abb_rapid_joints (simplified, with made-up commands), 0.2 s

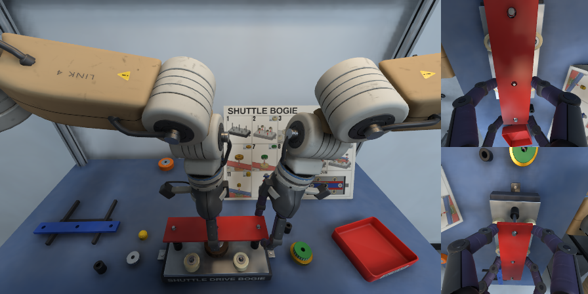R joints 119 19 -105 113 -62 20 7, 346 -93 125, 0 21 -98, -100 -1 0, 49, tips 0 -33 145, 0 33 146. L joints 119 -3 -104 94 -67 25 12, 345 8 124, 1 -9 -100, 100 2 1, 49, tips 0 33 146, 0 -33 146. Torso joints 471. Base. Camera 112 -1 506, 81 -1 -59, -1 -100 0
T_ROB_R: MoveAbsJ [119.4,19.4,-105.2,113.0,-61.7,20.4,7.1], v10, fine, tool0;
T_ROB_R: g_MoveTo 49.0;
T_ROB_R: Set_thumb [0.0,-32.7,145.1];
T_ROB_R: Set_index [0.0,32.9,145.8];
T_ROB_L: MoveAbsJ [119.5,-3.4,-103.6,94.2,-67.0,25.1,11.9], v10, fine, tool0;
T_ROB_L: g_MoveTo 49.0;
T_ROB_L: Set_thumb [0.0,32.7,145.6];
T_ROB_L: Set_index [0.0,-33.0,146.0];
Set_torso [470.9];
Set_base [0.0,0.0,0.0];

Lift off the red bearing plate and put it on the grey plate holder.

T_ROB_R: MoveAbsJ [121.2,19.6,-103.9,112.5,-62.8,22.9,7.2], v80, fine, tool0;
T_ROB_R: g_MoveTo 34.4;
T_ROB_R: Set_thumb [0.0,-24.7,144.1];
T_ROB_R: Set_index [0.0,20.9,143.8];
T_ROB_L: MoveAbsJ [121.5,-3.4,-102.4,93.3,-68.2,27.6,11.3], v100, fine, tool0;
T_ROB_L: g_MoveTo 34.4;
T_ROB_L: Set_thumb [0.0,1.1,134.7];
T_ROB_L: Set_index [0.0,11.1,127.0];
Set_base [0.2,0.0,0.0];
